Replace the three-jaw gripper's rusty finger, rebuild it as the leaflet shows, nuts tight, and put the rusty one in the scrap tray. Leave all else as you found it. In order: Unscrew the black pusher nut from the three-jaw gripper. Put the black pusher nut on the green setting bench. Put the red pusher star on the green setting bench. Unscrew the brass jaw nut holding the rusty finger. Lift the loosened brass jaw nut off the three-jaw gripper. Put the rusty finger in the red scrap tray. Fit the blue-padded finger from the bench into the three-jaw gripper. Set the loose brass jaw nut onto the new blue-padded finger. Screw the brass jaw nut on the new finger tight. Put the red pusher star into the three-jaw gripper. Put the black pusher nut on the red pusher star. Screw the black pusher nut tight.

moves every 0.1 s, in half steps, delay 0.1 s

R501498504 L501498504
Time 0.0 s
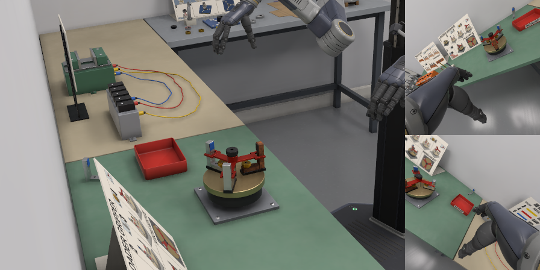C526 R517630662500599487409494459096t515488623i521606624m504606625r487607622l472604602e596632675 L606648569492600502585506552096t515512623i521394624m504394625r487393622l472396602e677657603

B503502498
B509507493
B519514487
B528520481
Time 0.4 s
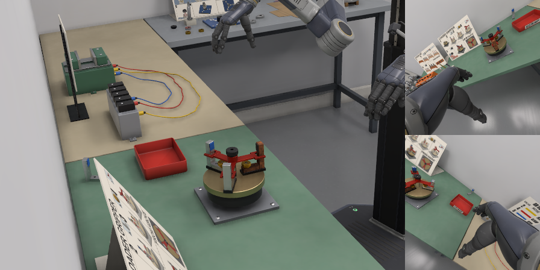C526 R516630662499599487409494460096t515488623i521606624m504606625r487607622l472604602e595632673 L603647567491600502586506551096t515512623i521394624m504394625r487393622l472396602e676657600

B537526475
B543531470
B548534467
R501500502 B552536465
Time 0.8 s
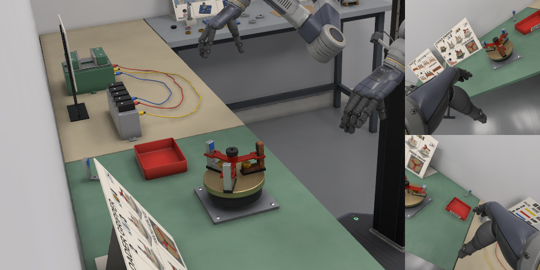C526 R504630653499599487406494467096t515488623i521606624m504606625r487607622l472604602e586632660 L584648551492600503590506544096t515512623i521394624m504394625r487393622l472396602e661657582

B554537464
B553537463
B550535465
B546533468
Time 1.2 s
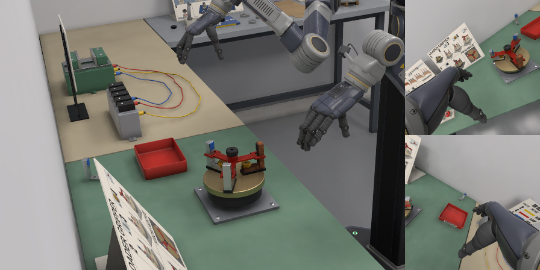C526 R488631643497599487403494478096t515488623i521606624m504606625r487607622l472604602e570632642 L556648534492600504594506534096t515512623i521394624m504394625r487393622l472396602e636657555

B541529472
B534524476
B526518482
B516512488
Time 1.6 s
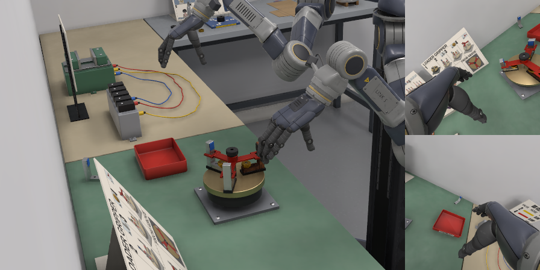C526 R476631638496599488401495485096t515488623i521606624m504606625r487607622l472604602e556632628 L536648523493600505596506527096t515512623i521394624m504394625r487393622l472396602e614657537

B507506495
hold
hold
hold
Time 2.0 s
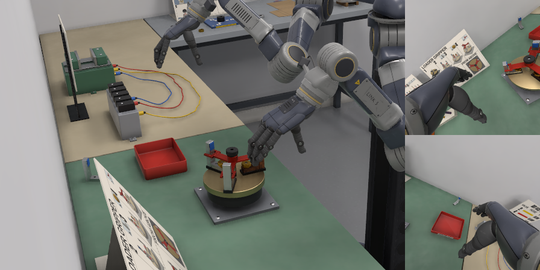C526 R474630637496599488401494487096t515488623i521606624m504606625r487607622l472604602e552632625 L531648521493600505597506525096t515512623i521394624m504394625r487393622l472396602e609657532

hold
hold
hold
hold
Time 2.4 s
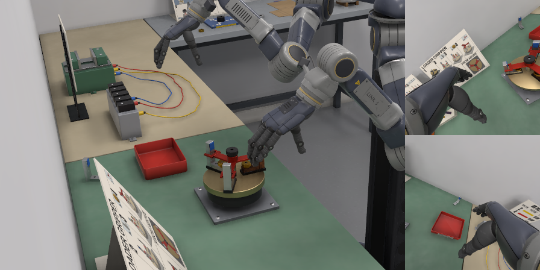C526 R473631637496599488401494487096t515488623i521606624m504606625r487607622l472604602e552632625 L530648521493600505597506525096t515512623i521394624m504394625r487393622l472396602e609657532

hold
Rm500499500
Ri498500500m500488501r500494501l500499500
Ri496500500m500457488r500467498l502482507
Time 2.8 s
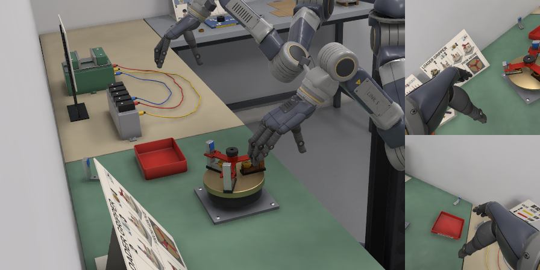C526 R473630637496599488401494487096t515488623i521606624m504606625r487607622l472604602e552632625 L531648521493600505597506525096t515512623i521394624m504394625r487393622l472396602e609657532

Ri495500500m502442464r502438474l505451500
Rm502456455r502445453l507438474
Ri498500500m502480465r503469452l505456455
Rl503484459
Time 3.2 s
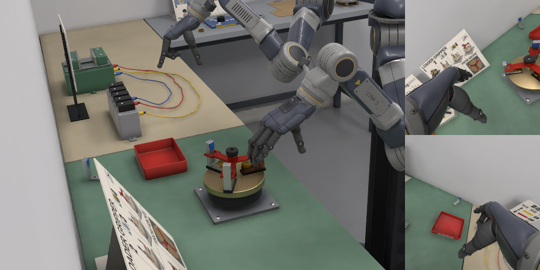C526 R473631637496599488401494487072t515488623i516604624m506546586r490542587l477544591e552632625 L530648521493600505597506525096t515512623i521394624m504394625r487393622l472396602e609657532

Rm500498493r500499491l500499480
Rm500500496r500500498
Rr501500498l501500498
Li501500500r500507501l500501500
Rr500500498 Li502500500m501500500r500533498l502518507
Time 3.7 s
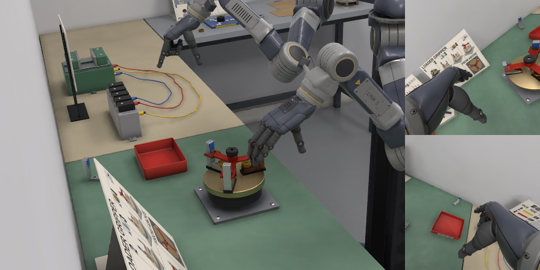C526 R473630637496599488401494487072t515488623i516605624m506544575r490539570l478538561e552632625 L530648521493600505597506525096t515512623i521394624m504394625r487393622l472396602e609657532

Rr500500498 Lm502500500r502561474l505549500
Li502500500r502555453l507562474
Lr504531452l505544455
Rr500501499 Lr502507473l503515461
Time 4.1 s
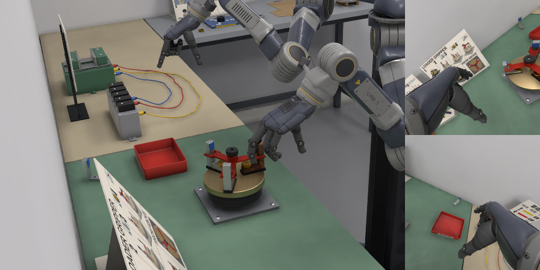C526 R473630637496599488401494487072t515488623i516605624m506544575r490539567l479539560e552632625 L530648521493600505597506525096t515512623i523395624m506394625r489453597l475446602e609657532

Ll501500480
Lr500500494
R503502497499498502500t500507502i500493502 L501500504498502501500t500493501i500510501m500507500l501500496
R510506486495496506500t500512501i500489501 L502506506495506504500t500488501i500515501m500512500l500500498
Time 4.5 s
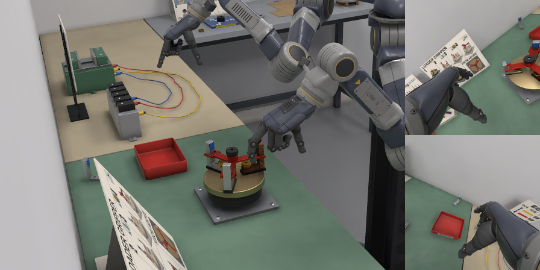C526 R473630637496599488401494487072t515488623i516605624m506544575r490540567l479539560e552632625 L530648521493600505597506525096t515512623i524395624m506394625r490460570l479461562e609657532

R519512473493492511500t500511501i500488501 L504510507492512507500t500488501i500513500m500512500
R528518460491486517500t500511500i500488500 L505514509488518508500t500487500i500511500m500512500
R532522448490482522500t500510500i500488500 L505516511482522510500t500488500i500512500m500512500
R534524441489478524500t500512500i500488500 L507518510481526512500t500487500i500512500m500512500
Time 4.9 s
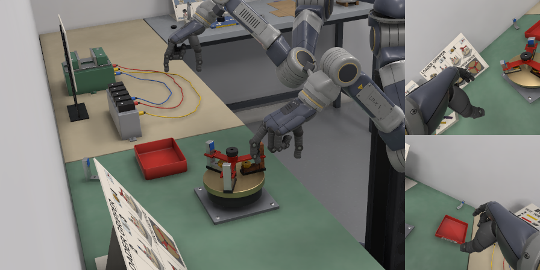C526 R476633630489598483403486481052t515501625i516591625m506544575r490540567l479539560e559638625 L531650522489599500598511516074t515498624i524411625m506408625r490460566l479461560e611660535

R535526437490476524500t500511500i500489500e567554515 L505518511480526510500t500490500i500505500m500511500
R537528435494474521500t500510500i500495500 L505518511480526508500t500496500i500503500m500505500
R538528432498472520500t500503500i500496500 L505518511480526508500t500497500m500504500
R537530430503470518500t500502500 L505518511480522508500t500499500i500502500m500501500
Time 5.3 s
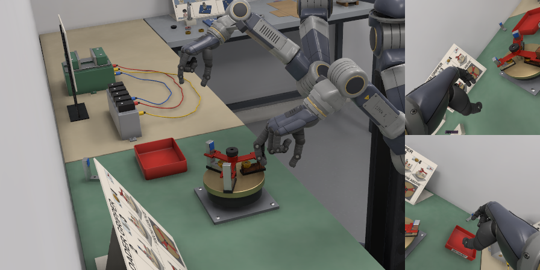C526 R483639616476593473412468466032t515514625i516578626m506544575r490540567l479539560e573650628 L531654523480597488598519494049t515486624i524421625m506421625r490460566l479461560e615666541

R537528428507470515500t500499500l500501499 L505516511483518507500t500494499i500505499m500504499r500499498l500500498
R536528426511470509500t500505499i500494499m500500498r500500498l500501498e523520514 L503512510489514503500t500499500i500501500m500501500r500499500l501500500
R536528426514470504500t500501500i500499500m500500499r500500499l500500499e514504504 L502508506492508502500i500499500
R535526429517470501500t500501500i499501500e505494494 L501504504496504501500r500500501l500500501
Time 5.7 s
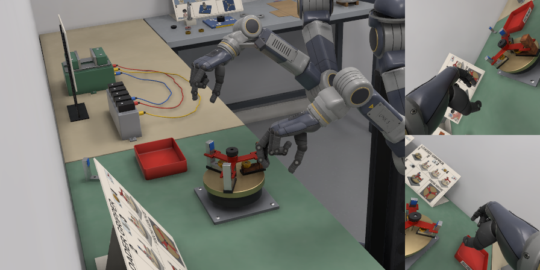C526 R491645600473592472425462446028t515516625i516575625m506544574r490540566l479539559e581658634 L532658525473594479595522478042t515482624i524425625m506424625r490460565l479461559e618670547

R532524432520472496500m500500501r500500501l500500501
R530522434520474492500
R529522437521474487500
R528522439521476485500
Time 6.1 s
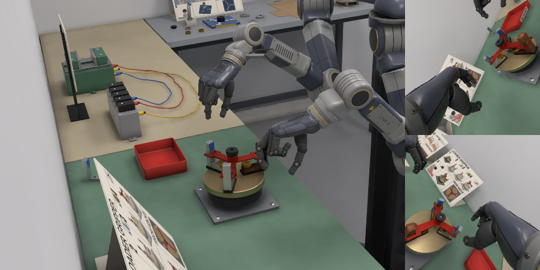C526 R498651584480596481438473426028t515517625i515576625m506544574r490540566l479539559e581656631 L532659525472594478595522476046t515484624i524423625m506423625r490460566l479461560e618671548

R526520442520478483500
R524518447518482484500
R520514456514486485500e483462480
R515510468509490489500e489470485
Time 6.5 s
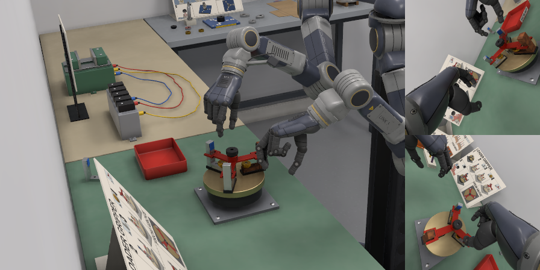C526 R504656571494600495450492414028t515517625i515576625m506544574r490540566l479539560e576648626 L532659525473594478595522476046t515484624i524423625m506423625r490460566l478461560e618671548

R511506480505494494500
R506502494501498498500
hold
R501498504500500500500
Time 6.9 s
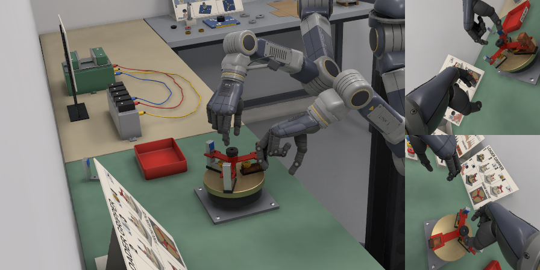C526 R507658566500600500454500411028t515517625i515576625m506544574r490540566l479539560e574644624 L532659525473594478595522476046t515484624i524423625m506423625r490460566l478461560e618671548

hold
hold
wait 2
R502498506 L503496503
L504496505
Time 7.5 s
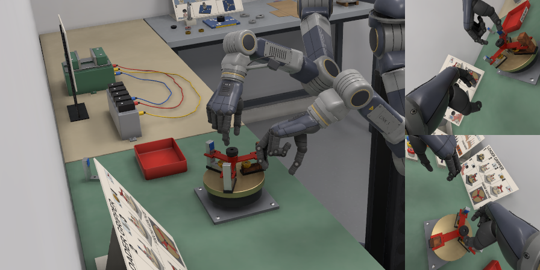C526 R507658566500600500454500411028t515517625i515576625m506544574r490540566l479539560e574644624 L532659525473594478595522476046t515484624i524423625m506423625r490460566l478461560e618671548

R503498503
hold
hold
hold
Re486510508
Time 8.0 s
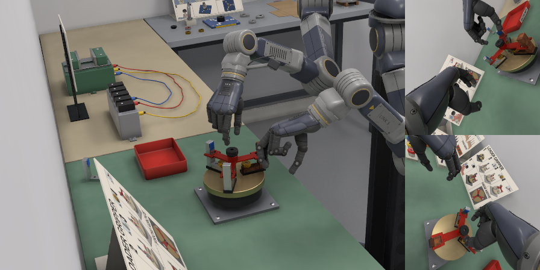C526 R507658566500600500454500411028t515517625i515576625m506544574r490540566l479539560e574644624 L532658525473594478595522476046t515484624i524423625m506423625r490460566l478461560e618671548

Re472522517
R499498504e463526522
Re461526524
Re461522524
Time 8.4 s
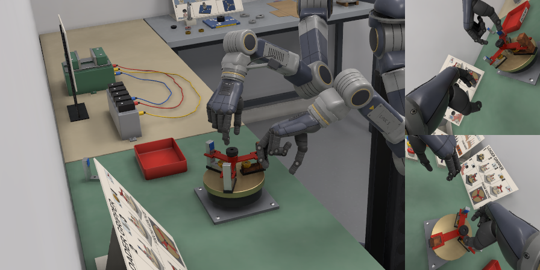C526 R507658566500600500454500411028t515517625i515576625m506544574r490540566l479539560e570648627 L532658525473594478595522476046t515484624i524423625m506423625r490460566l478461560e618671548

Re463518524
Re465516523
R503500503
hold
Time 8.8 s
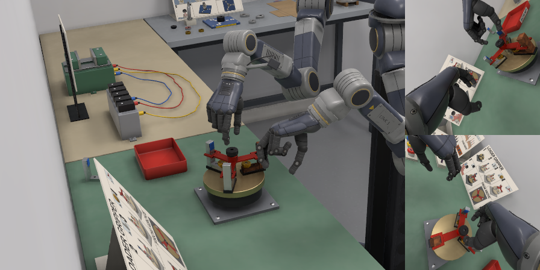C526 R507658567500600500454500411028t515517625i515576625m506544574r490540566l479539560e562652632 L532658525473594478595522476046t515484624i524423625m506423625r490460566l478461560e618671548

hold
hold
R501512502t500503500i500498500
R499526502t500508499i501493499m500500498r500500498l500500499
R499532504t500503500i500498500m501500500r499500500l500499500
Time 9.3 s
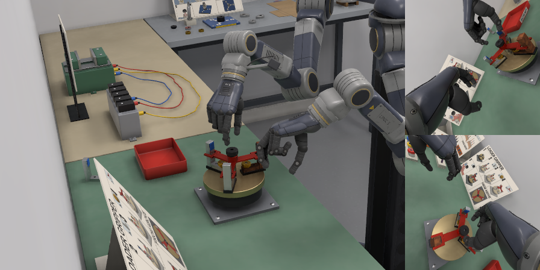C526 R507658566500600500454500411028t515517625i515576625m506544574r490540566l479539560e561653633 L532658525473594478595522476046t515484624i524423625m506423625r490460566l478461560e618671548

R499528504t500499500m500500501
R501526504m500500501r500500501l500500501
R502522501t500498500i500501500
R502514501
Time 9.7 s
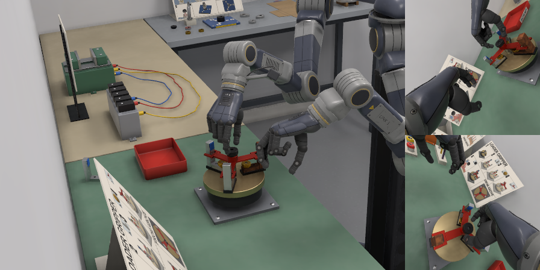C526 R506666567500600500454500411024t515520624i515574625m506544574r490540566l478539560e562656636 L532658525473594478595522476046t515484624i524423625m506423625r490460566l478461560e618671548

hold
hold
Rt500505500i500496500
R501498504
Rt500505500i500496500
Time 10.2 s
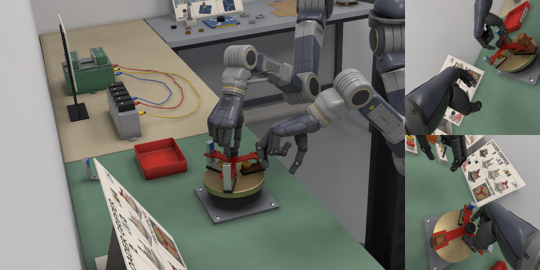C526 R507668567500600500454500411024t515520624i515573625m506544574r490540566l478539560e563657636 L532658525473594478595522476046t515484624i524423625m506423625r490460566l478461560e618671548

Rt500504500i500496500
Rt500504500i500496500
Rt500504500i500496500
Rt500501500i500499500
Rt500505499i500495499m500500499r500500499l501500499
Rt501509497i501490497m500500497r500500497l501500497
Rt500511497i501489497
Rt501511497i502488497m500500497r500500497l501500497
